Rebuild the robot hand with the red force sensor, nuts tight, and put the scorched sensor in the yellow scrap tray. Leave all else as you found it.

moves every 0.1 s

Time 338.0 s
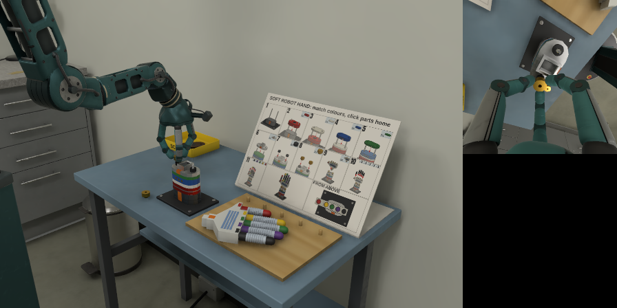C522 R461611530500600500426499433020t500482652i516509651m483510652e412547464

Rt500510496i490494495m513492493
Rt500511495i488493494m515491492
Rt500513494i485492492m517490490
Rt500514493i484491491m519489489
hold
R500500499500504500500t500516491i482490489m521488487
R500500499500522500500t500518490i479488487m523487485
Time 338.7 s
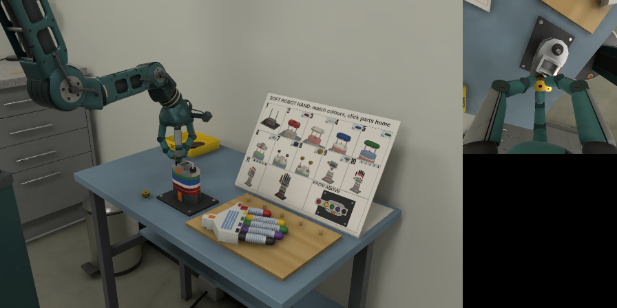C522 R461611530499600500423500437018t500484652i515509651m484509652e412547464

R499500499500540500500t500519489i477487485m525485483
R499500499500552500500
R499500499500557500500
R499499499499559500500
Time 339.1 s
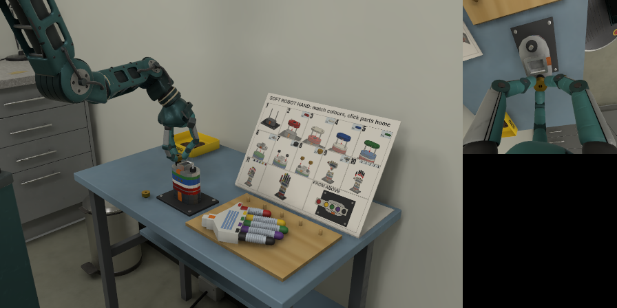C522 R461611530499600501400499495017t500484651i515509651m485509652e414545471

R499499500499559500500
R499500500499558500500
R499499500499558500500
R500499500500558500500
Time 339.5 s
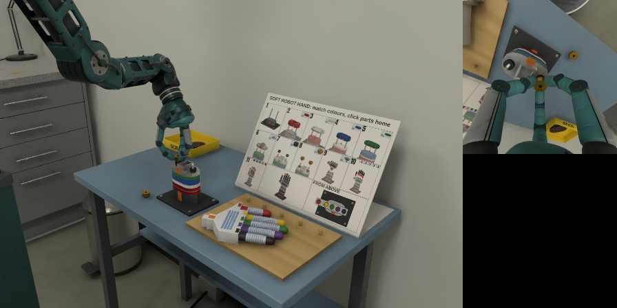C522 R461611530500600501437500578017t500484651i515509651m485509652e420538485

R500499501500558501500
R500499501500558501500
R500499501500559501500
R500499501500559500500
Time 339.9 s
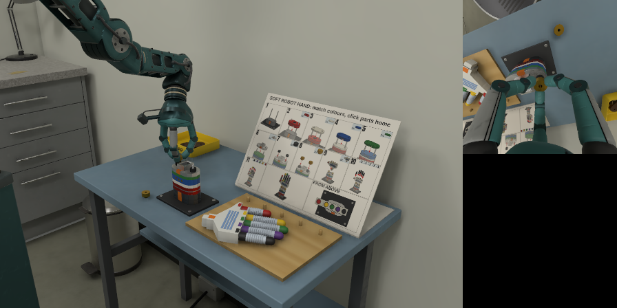C522 R461611530500600500516500599017t500484651i515509651m485509652e431528495

R500499501500558500500
R501499501500558500500
R501499501500559501500
R501499501501559500500
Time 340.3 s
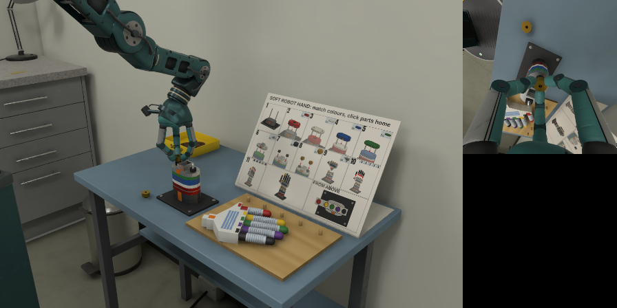C522 R461611530500600499584500554017t500484651i515509651m485509652e438524495

R501500501501559500500
R501500500501558500500
R502499500501558500500
R502499500501558499500
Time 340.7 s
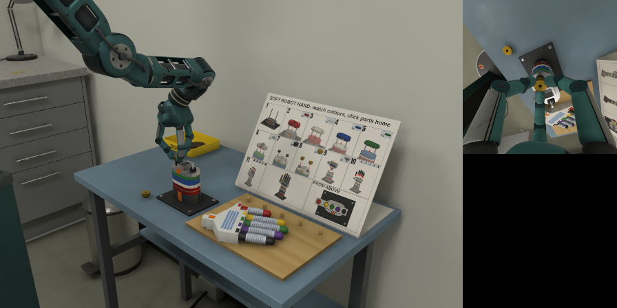C522 R461611530500600499599500485017t500484651i515509651m485509652e435534482

R501500500501559499500
R501500500501559499500
R501499499501559500500
R501500499500559500500
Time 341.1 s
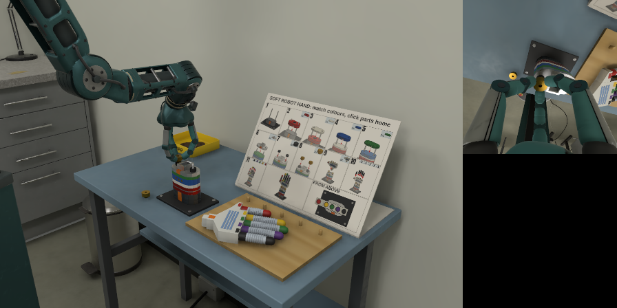C522 R461611530500600499555500416017t500484651i515509651m485509652e425543470

R501500499500558499500
R501499499500555499500
R501499499500552499500
R501500499500540499500t500511495i486492492m514492492
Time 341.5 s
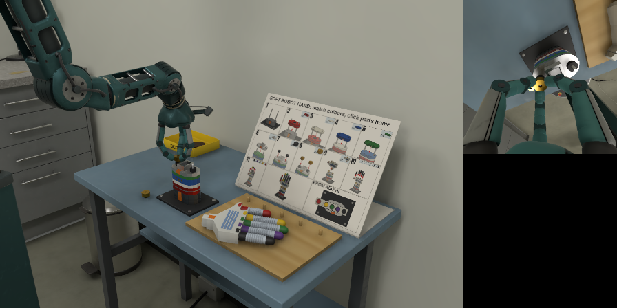C522 R461611530499600500471499404017t500484651i515509651m485509652e416546463

R500499499500522498500t500501500i499499500m502499500
R500499499t500499500i501500500m499500500
Rt500499500i501501500m499500500
Rt500499499i501501499m499501499
Rt500498499i502501499m499501499
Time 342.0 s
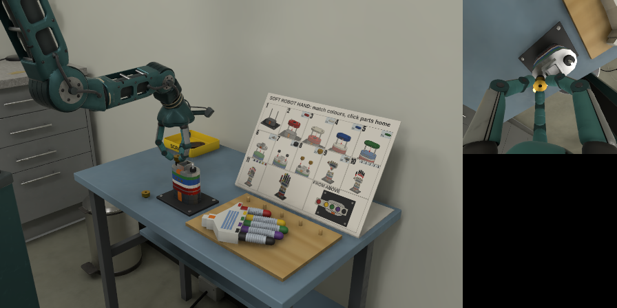C522 R461611530500600500460500408022t500481652i517510651m482510652e414547462

Rt500491499i507504500m493504499
Rt500489500i507504501m492505500
Rt500492501m494504501
Rt500497501i503502501
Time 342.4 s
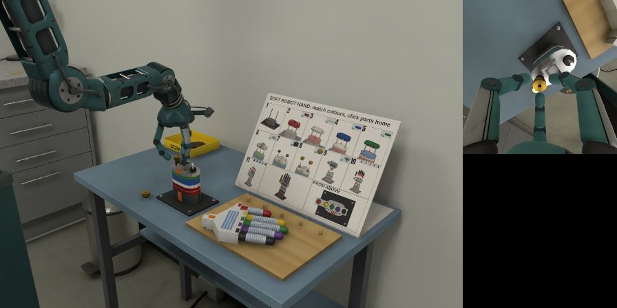C522 R461611530500600500461500408039t500471652i523513651m476514652e414547462

R500500500500491500500i502501501
R500499500500472500500
R501499500500456501500
R501499500500447501500
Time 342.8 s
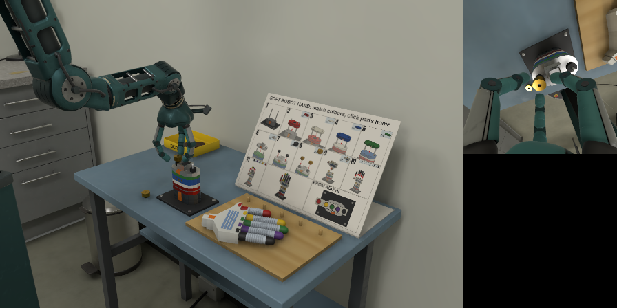C522 R461611530500600499494499400041t500471652i525514652m475515653e416546464

R501499500500443500500
R501499501501441500500
R500500501500441501500
R500500501500441501500
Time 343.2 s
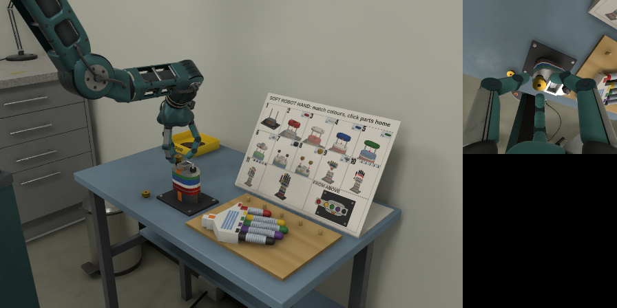C522 R461611530501600500569499428041t500471652i525514652m475515653e427541472

R500500500500442500500
R500499500499442500500
R500499500499442500500
R500499501499441500500
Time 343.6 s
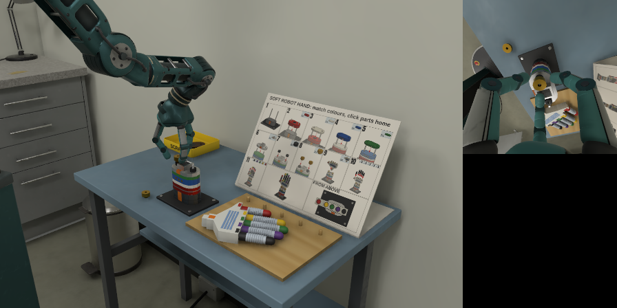C522 R461611530501600501600499503041t500471652i525514652m475515653e436532484

R500500500499441500500
R500499500499441500500
R500499500499442500500
R499500501499442500500
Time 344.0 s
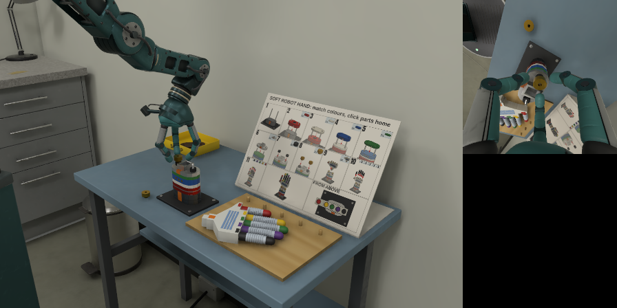C522 R462611530500600501565500576041t500471652i525514652m475515653e438524495

R499500501500441499500
R499500500500441499500
R499500499500441499500
R500500500500442499500
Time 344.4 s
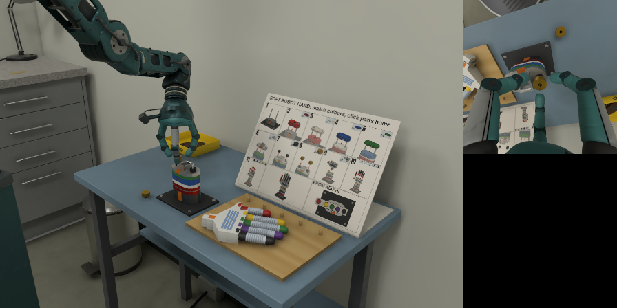C522 R461611530499600501487499599041t500471652i525514652m475515653e428530494

R499500500500442499500
R499500500500441499500
R499501500500441499500
R500501499500442499500
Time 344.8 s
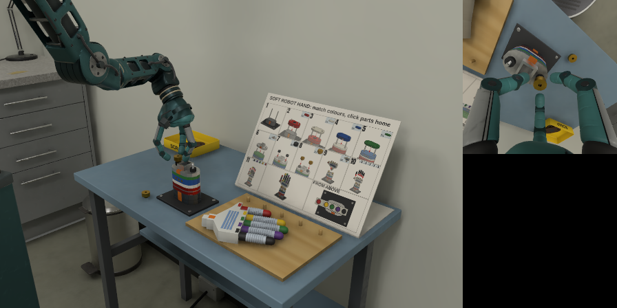C522 R461611530499600500418499557041t500471652i525514652m475515653e419540482

R500500499501442500500
R500500500501441500500
R500500500501442500500
R500501500501446500500
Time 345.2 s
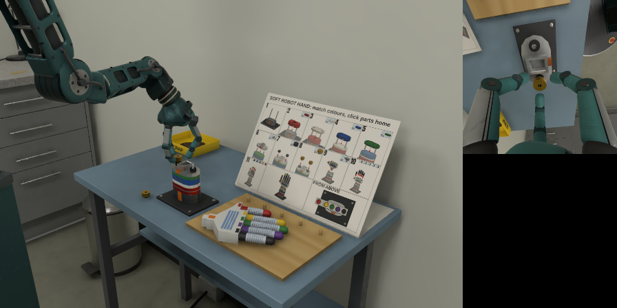C522 R461611530499600499401499487041t500471652i525514652m475515653e413545469

R500502500501450500500t500501500i499500500m501499500
R500501500501465500500t500506500i495497500m506496500
R501500500501484500500t500512500i490494500m511494500
Rt500507500i495497500m505497500
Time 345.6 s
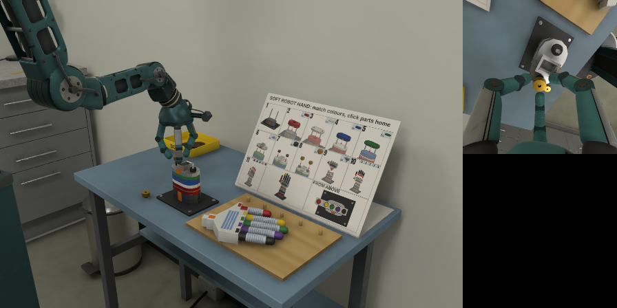C522 R461611530500600499425499433035t500474652i523513652m478513653e412547464

R500501500501500500500t500507498i491495497m509495496
Rt500502500i498499500m503498500
Rt500504499i495497498m506496498
Rt500510496i487493493m514492493
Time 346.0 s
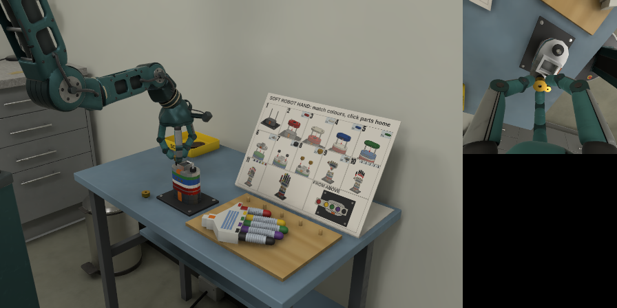C522 R461611530500600500426500433020t500482652i516509652m484509653e412547463

R500500500t500516492i479488487m522487486
Rt500517491i478488486m523487485
hold
Rt500517491m523487485
Ri478488486
Ri478487486m524486484
R500499500500514500500t500518490i477487485m525486483
